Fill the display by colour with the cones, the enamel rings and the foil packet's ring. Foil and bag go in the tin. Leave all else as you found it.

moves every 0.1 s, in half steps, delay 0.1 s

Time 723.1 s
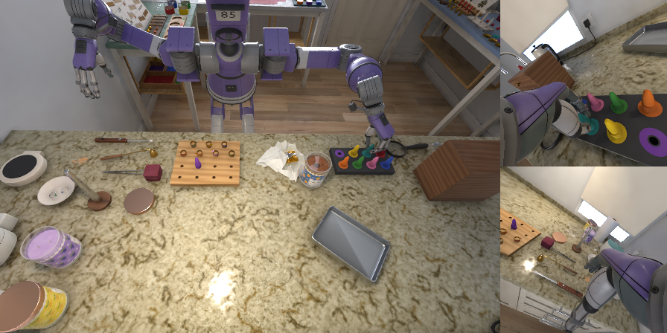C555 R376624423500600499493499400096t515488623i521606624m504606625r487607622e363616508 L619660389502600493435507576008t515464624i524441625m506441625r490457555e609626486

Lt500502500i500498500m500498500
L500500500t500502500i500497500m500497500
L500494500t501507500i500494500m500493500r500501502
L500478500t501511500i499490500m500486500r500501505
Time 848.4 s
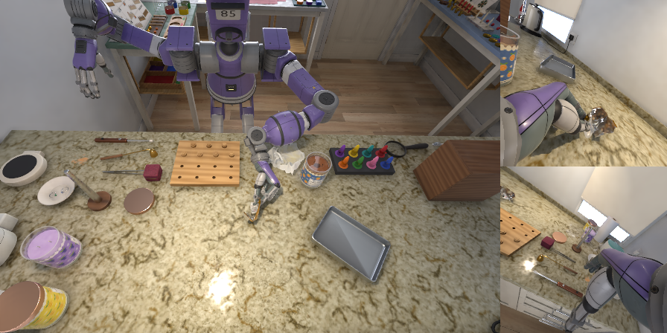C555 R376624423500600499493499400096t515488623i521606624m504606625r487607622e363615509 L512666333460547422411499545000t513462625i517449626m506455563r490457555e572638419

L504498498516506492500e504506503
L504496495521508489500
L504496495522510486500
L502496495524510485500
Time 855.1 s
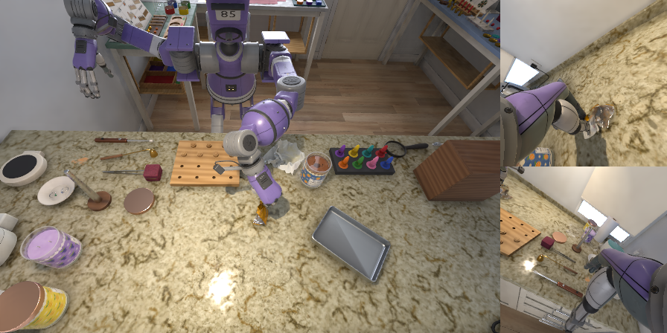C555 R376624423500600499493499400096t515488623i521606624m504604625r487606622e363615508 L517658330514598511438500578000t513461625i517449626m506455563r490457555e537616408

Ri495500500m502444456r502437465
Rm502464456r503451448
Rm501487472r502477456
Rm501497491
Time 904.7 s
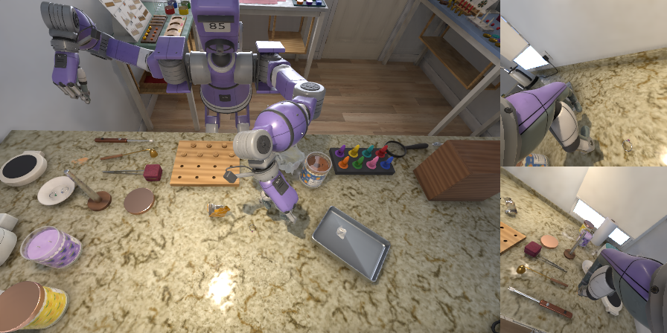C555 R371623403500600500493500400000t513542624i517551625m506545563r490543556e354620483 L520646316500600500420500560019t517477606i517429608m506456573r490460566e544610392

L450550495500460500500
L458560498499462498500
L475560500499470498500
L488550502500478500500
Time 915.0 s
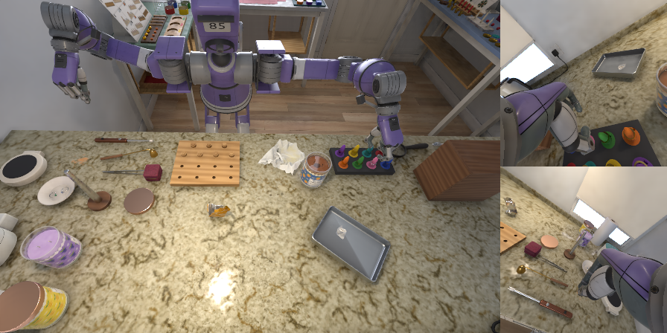C555 R371623403500600500493500400000t513542624i517551625m506545563r490543556e354620483 L608646370500600500469500595019t517477606i517429607m506457574r490460565e603626463

L488512495
hold
hold
hold
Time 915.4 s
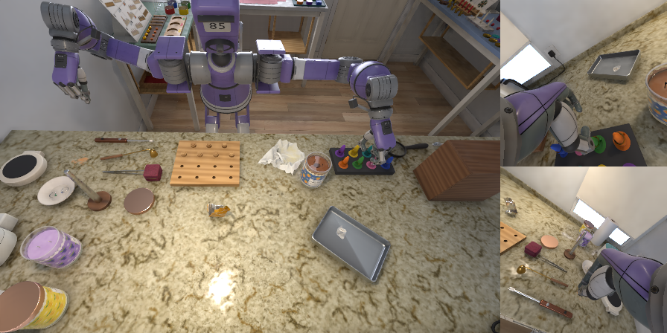C555 R371623403500600500493500400000t513542624i517551625m506545563r490543556e354620483 L604648369500600500469500595019t517477606i517429607m506457574r490460566e603626462

Lt500500501i500499502m500500501
Lt501505509i500492511m499499512
Lt502517517i501479517m499488533
Lt500528516i504470514m499458547
Lt499529508i506475506m501445539
Lt498518501m501454518
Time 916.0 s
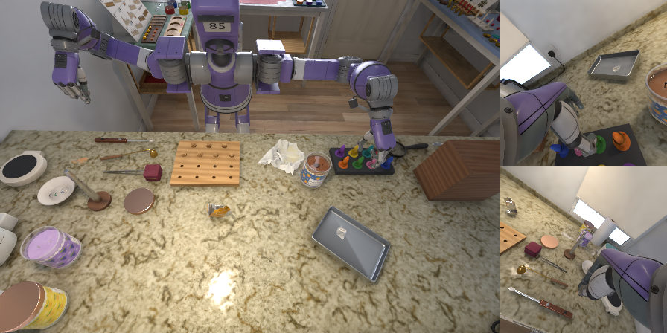C555 R371623403500600500493500400000t513542624i517551625m506545563r490543556e354620483 L604648369500600500469500595051t518493623i518408625m505446607r490460566e603626462

Lt498508499i504496499m501475502
Lt498503499m500487499
Lm500492500
hold
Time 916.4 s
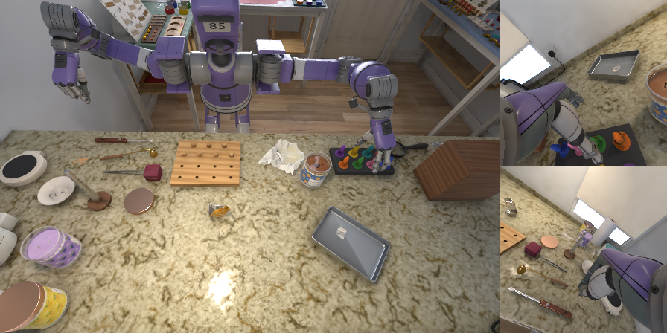C555 R371623403500600500493500400000t513542624i517551625m506545563r490543556e354620483 L604648369500600500469500595096t516511623i524395625m506398625r490460566e603626462

L493492499t500494501i500506501m500509500
L484476495t500488501i500512501m500512500
L458466484500502500500t500485501i500512501m500512500
L425466470500504500500t500487500i500511500m500511500
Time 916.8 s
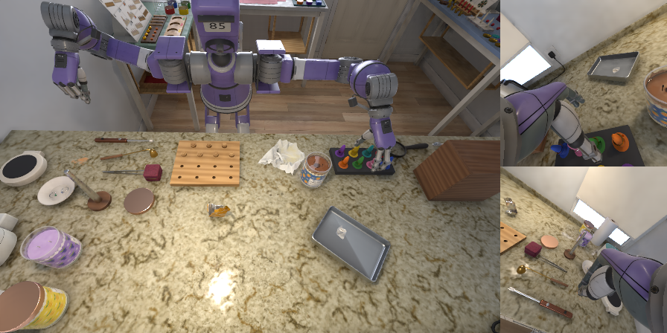C555 R371623403500600500493500400000t513542624i517551625m506545563r490543556e354620483 L602645369500600500469500595090t515506624i524401626m506402625r490460566e603625461

L397470460500506500500t500488500i500511500m500512500
L382478454500506500500t500487500i500511500m500512500
L377486452500506500500t500487500i500511500m500512500
L375494453500508500500t500495500i500506500m500507500e474480417
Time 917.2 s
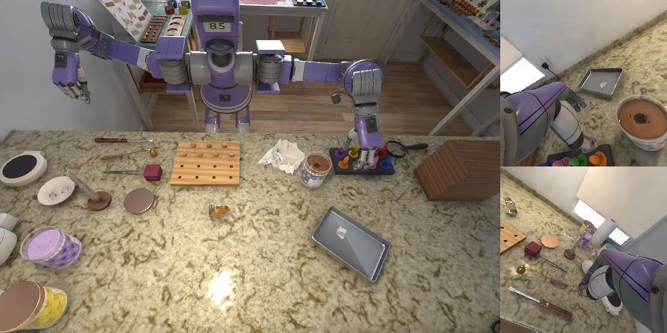C555 R371623403500600500493500400000t513542624i517551625m506545563r490543556e354620483 L583639361500600499472501596059t515490624i524415626m506416625r490460566e601623449

L373496452500508500500t500497500i500502500m500502500r500500499e466474416
L376496450500508500500t500501500i500502500m500502500r500501500
L379498451500508500500t500501500i500501500m500501500r500501500
L380496453501510502500t500497499i500504499m500503499r500500499
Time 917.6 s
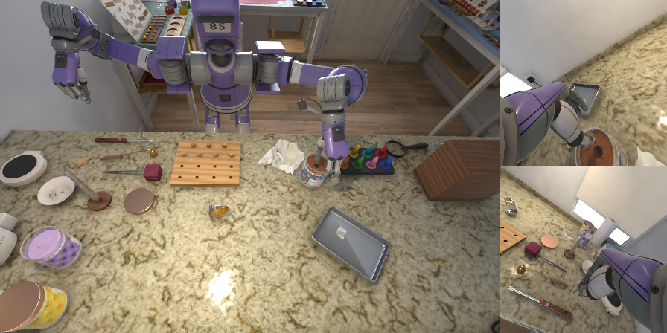C555 R371624403500600500493500400000t513542624i517551625m506545563r490543556e354620483 L556638351500600500478500597047t515483624i524421626m506422626r490460566e594618430

L380498453500510500500t500498500i500503500m500502500r500499500
L373502452500508500500t500498500i500502500e425482415
L368508452498508501500t500494500i500503500m500503500r500500499e420484422
L365510452498508501500t500499500i500501500m500501500r500500501e411484427
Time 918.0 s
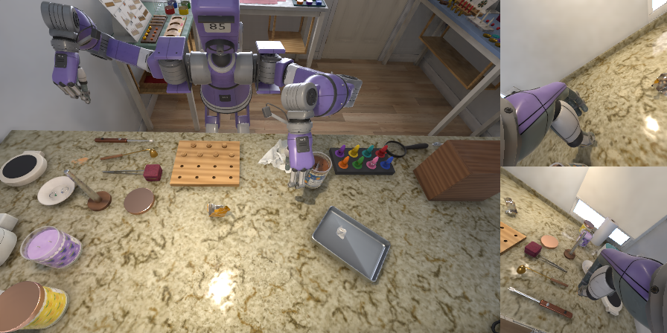C555 R371623403500600500493500400000t513542624i517551625m506545563r490543556e354620483 L530638341501600501484499599042t515482624i524425625m506425625r490460566e580615412

L368518452498508501500t500495499i500503499m500503499r500500499
L372524455498508501500t500502500i500499500m500499500r500500501
L383534458498508501500i500499500
L391542461498506501500
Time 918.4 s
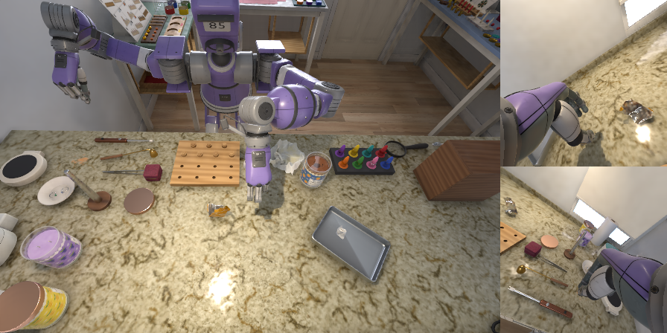C555 R371624403500600500493500400000t513542624i517551625m506545563r490543556e354620483 L502641331500600500490500599036t516478624i524427625m506427625r490460565e560613397

L410550467498506501500e423514471
L435556476
L465552485498502501500
L487542493
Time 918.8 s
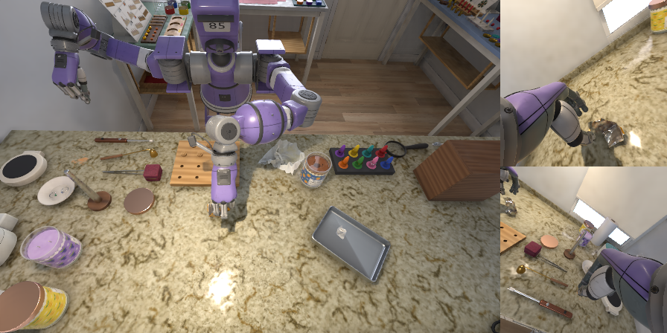C555 R371624403500600500493500400000t513542624i517551625m506545563r490543556e354620483 L482651324500600500494500600040t515480624i524426625m506426625r490460566e544617390

L498526496
hold
hold
hold
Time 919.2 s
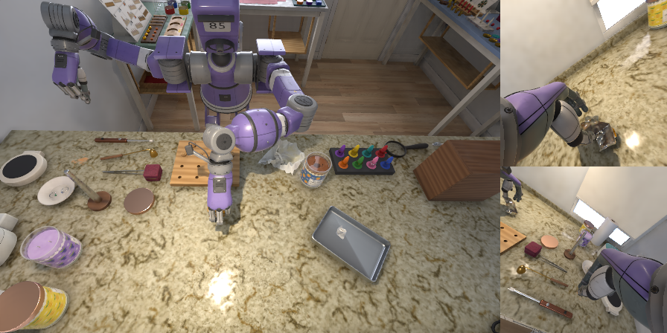C555 R371623403500600500493500400000t513542624i517551625m506545563r490543556e354620483 L480657323500600500494500600040t515480624i524426625m506426625r490460566e542620389

L504518500
L509536500
L509544500
L506540499
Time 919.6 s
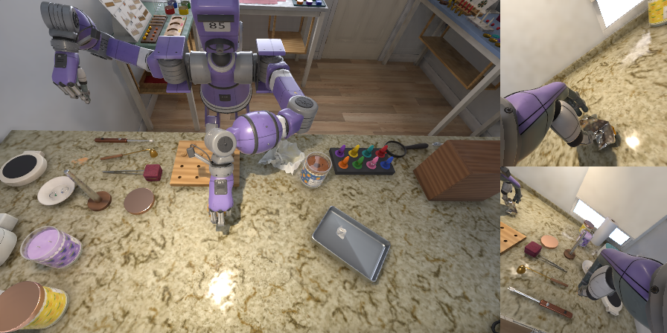C555 R371623403500600500493500400000t513542624i517551625m506545563r490543556e354620483 L481661323500600500494500600040t515480624i524426625m506426625r490460566e544622389

L503536501
L503526501
L501516502
hold
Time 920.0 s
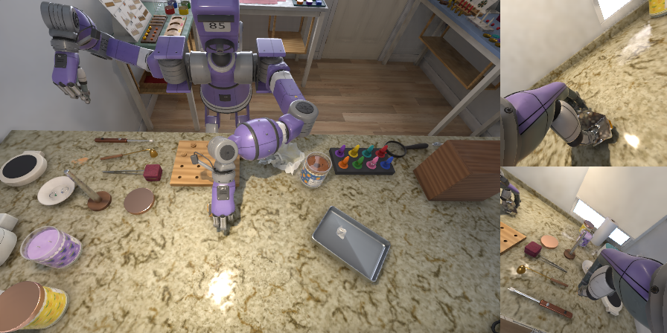C555 R371623403500600500493500400000t513542624i517551625m506545563r490543556e354620483 L482668323500600500494500600040t515481624i524426625m506426625r490460566e545626389

hold
hold
L502498499t500495500i500505500m500505500
L502496499
hold
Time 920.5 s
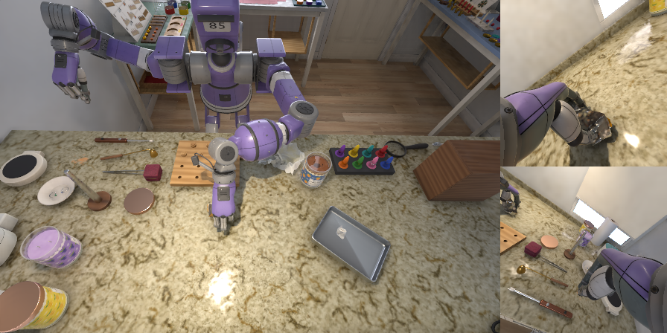C555 R371623403500600500493500400000t513542624i517551625m506545563r490543556e354620483 L482669323500600500494500600036t515479624i524428625m506428625r490460566e545627390

Lt500496500i500505500m500505500
Lm500505500
Lt499497500i500504500
Lt499497500i500505500m501505500
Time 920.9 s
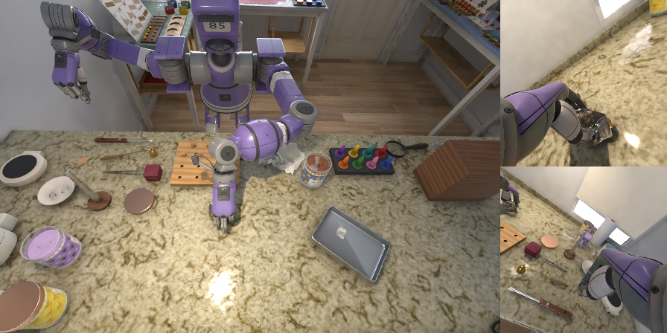C555 R371623403500600500493500400000t513542624i517551625m506545563r490543556e354620483 L483669323500600500494500600025t516474624i524433625m506434625r490460566e545627390

Lt500496500m501505500
Lt500496500i500505500m500505500
Lt500496500i500505500m500505500
L500498500t500496500i500505500m500505500
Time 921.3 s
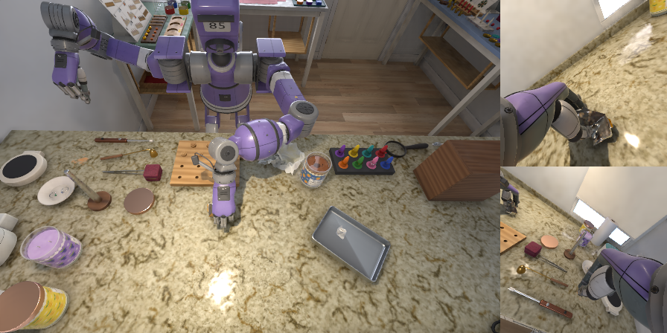C555 R371623403500600500493500400000t513542624i517551625m506545563r490543556e354620483 L483669323500600500494500600016t515470624i524439625m506440625r490460566e545627390

Lt500496500i500505500m500505500
L500496500t500496500i500505500m500505500
Lt500496500i500505500m500505500
L498498501t500496500i500505500m500505500
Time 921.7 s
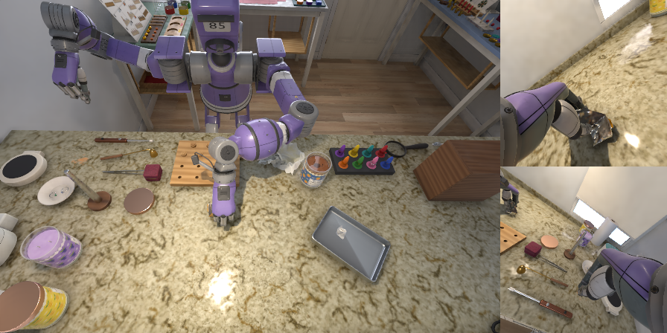C555 R371623403500600500493500400000t513542624i517551625m506545563r490543556e354620483 L482668323500600500494500600005t515465624i524445626m506446625r490460566e545626390

Lt500496500i500504500
Lt500496500i500504500m500503500
Lt500496500i500505499m500505500
Lt500495500m500504500
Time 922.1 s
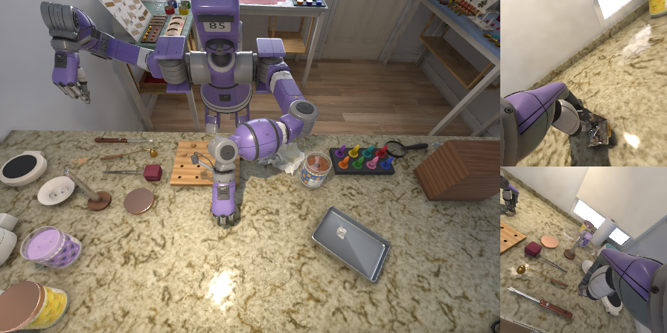C555 R371623403500600500493500400000t513542624i517551625m506545563r490543556e354620483 L482668323500600500494500600000t515461624i524449626m507450626r490460566e545626390

Lt500494500
Lt500492499
Lt500492497i498504498m499505497
Lt501487495i497507498m499508496r500500497
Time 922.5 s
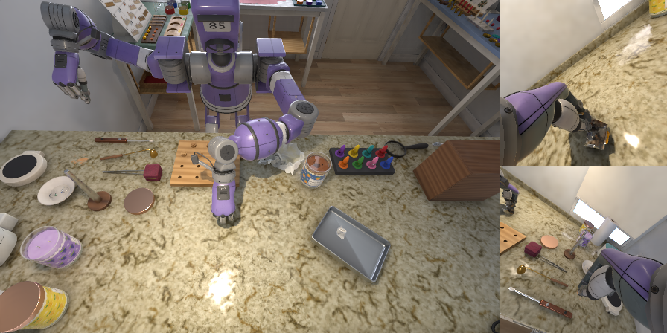C555 R371623403500600500493500400000t513542624i517551625m506545563r490543556e354620483 L482668323500600500494500600000t515461626i525451625m507450627r490460566e545626390

Lt501482493i496509496m498510494
Lr500500497
Lr500500497
Lr500500497
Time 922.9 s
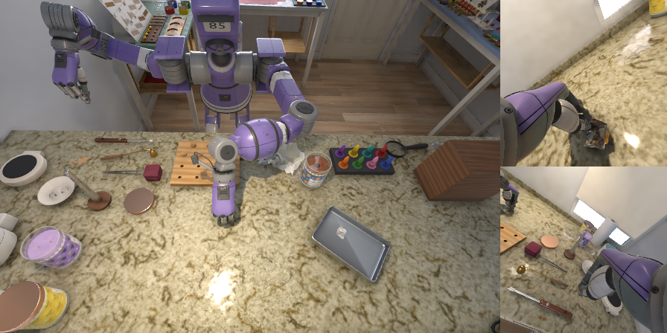C555 R371623403500600500493500400000t513542624i517551625m506545563r490543556e354620483 L482668323500600500494500600000t515460625i524451625m505452626r490460563e545626390

hold
L502496499r500500497
L504490500
L509480500r500499497e505484502
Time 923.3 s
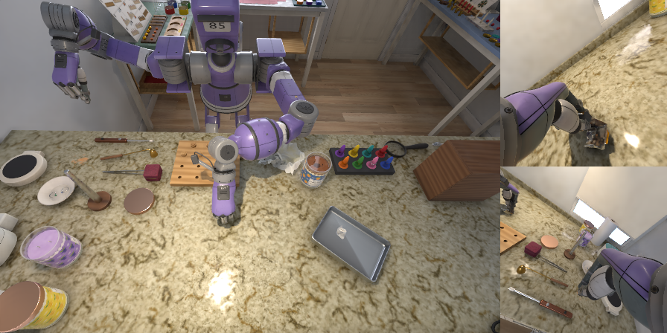C555 R371623403500600500493500400000t513542624i517551625m506545563r490543556e354620483 L482667323500600500494500600000t514460625i524451625m504452626r490460559e545626390

L512474501e512480505
L517466502
L520462503r500499499
L519466501
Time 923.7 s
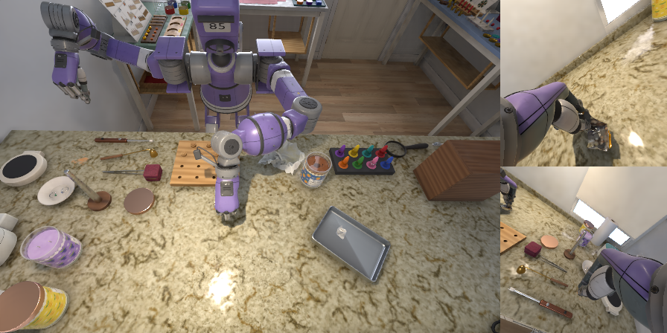C555 R371623403500600500493500400000t513542624i517551625m506545563r490543556e354620483 L486661323500600499494501600000t514460625i524451625m504452626r490459557e547623390

Lr500499499
L503494501r500499499
hold
L500500500
L502496499
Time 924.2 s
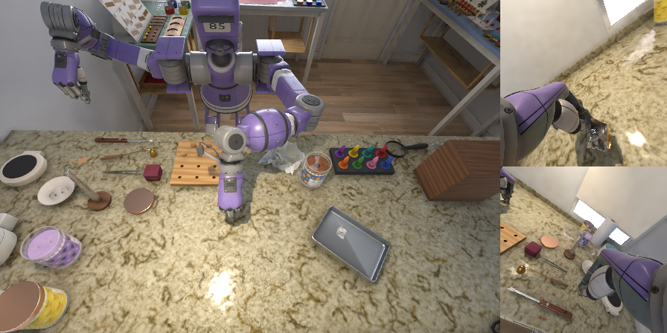C555 R371623403500600500493500400000t513542624i517551625m506545563r490543556e354620483 L487658324500600500494500600000t514460625i524451625m504452626r490457556e549621391

L504478500
L509458500
L514444497
L524440494
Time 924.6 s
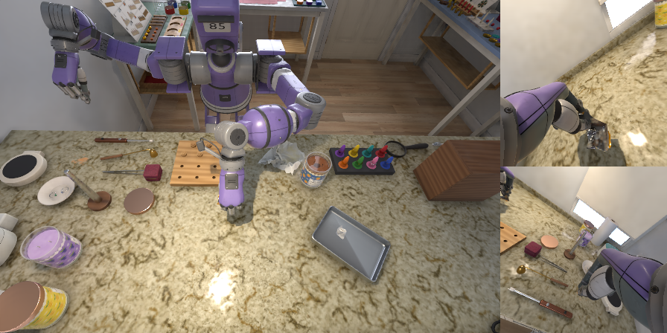C555 R371623403500600500493500400000t513542624i517551625m506545563r490543556e354620483 L489652323500600500494500600000t514460625i524451625m504452626r490457556e549619391

L551456489e525476514
L579474483499502498500
L609486476497502499500
L626492469495500498500
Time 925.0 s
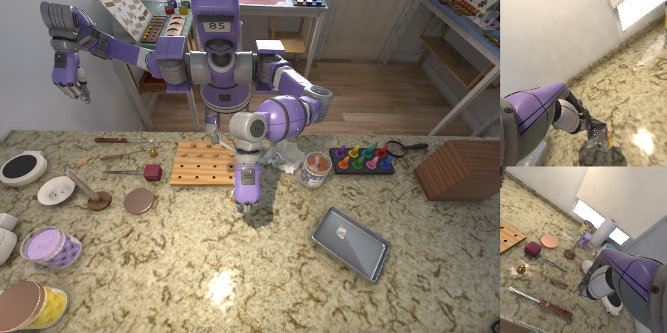C555 R371623403500600500493500400000t513542624i517551625m506545563r490543556e354620483 L501644321500600499495501600000t514460625i524451625m504452626r490457556e554614394

L632494468e559506530
L625496472496500497500e554506533
L627494471495500498500e547508529
L629496470495500498500e536508524
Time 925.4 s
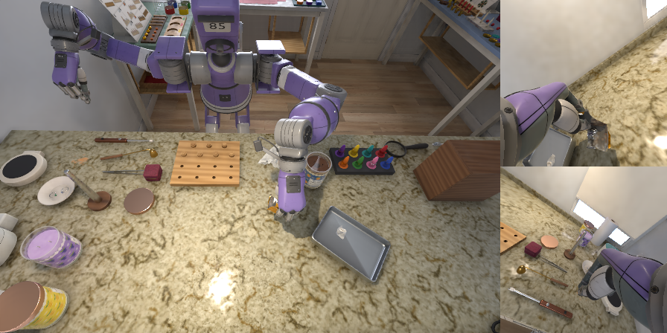C555 R371623403500600500493500400000t513542624i517551625m506545563r490543556e354620483 L528642314501600496495504600000t514460625i524451625m504452626r490457556e566616400

L632500471495498498500e532510522
L626504473495500498500e525510516
L626512473494500497500e520508512
L625524472494500497500
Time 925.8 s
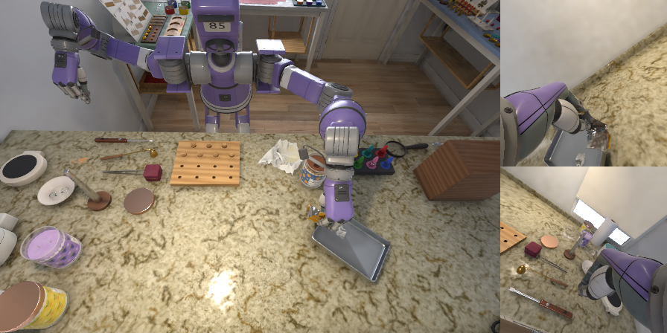C555 R371623403500600500493500400000t513542624i517551625m506545563r490543556e354620483 L556642308502600492495508600000t514460625i524451625m504452626r490457556e573618404

L624532473
L608538474496500497500
L582548479
L551558484497498499500
